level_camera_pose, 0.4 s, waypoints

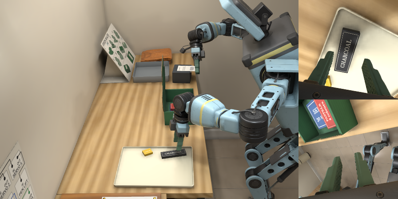R 213 817 1710, -3 79 -62, 21 61 76, 24. L 62 903 1179, -16 99 -2, 13 0 -99, 51. Base. Camera 970, -3 50 87, 100 7 0
R553704677497579438521561576024 L516726545484599498513500401051 B500500500

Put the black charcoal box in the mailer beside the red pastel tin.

R553704677496578438521561576024 L511735545482598499513501401051
